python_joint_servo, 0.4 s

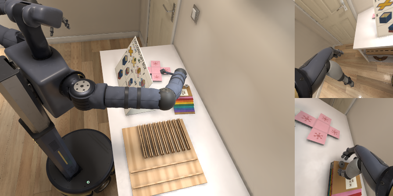R joints 91 52 -112 76 98 -32 -3, 652 -326 60, 0 0 -100, 91 41 0, 40, tips 15 20 124, 23 74 125, 6 74 125, -10 40 66, -21 39 59. L joints 61 124 -43 143 99 -57 31, 317 374 282, 0 0 -100, -100 0 0, 96, tips 15 12 123, 21 -106 124, 4 -106 125, -13 -107 122, -28 -104 102. Torso joints 672. Base. Camera -168 -729 1002, 50 38 -78, 66 -75 6
right.servo_j([1.580, 0.908, -1.963, 1.319, 1.716, -0.558, -0.060])
right.gripper.move(0.040)
right.move_thumb(0.015, 0.020, 0.124)
right.move_index(0.023, 0.074, 0.125)
right.move_middle(0.006, 0.074, 0.125)
right.move_ring(-0.010, 0.040, 0.066)
right.move_little(-0.021, 0.039, 0.059)
left.servo_j([1.062, 2.169, -0.757, 2.497, 1.726, -0.991, 0.536])
left.gripper.move(0.096)
left.move_thumb(0.015, 0.012, 0.123)
left.move_index(0.021, -0.106, 0.124)
left.move_middle(0.004, -0.106, 0.125)
left.move_ring(-0.013, -0.107, 0.122)
left.move_little(-0.028, -0.104, 0.102)
torso.move(0.672)
base.move(0.000, 0.000, 0.000)

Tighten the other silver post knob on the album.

right.servo_j([1.450, 0.889, -1.754, 1.167, 2.012, -0.737, -0.680])
right.move_little(-0.021, 0.039, 0.060)
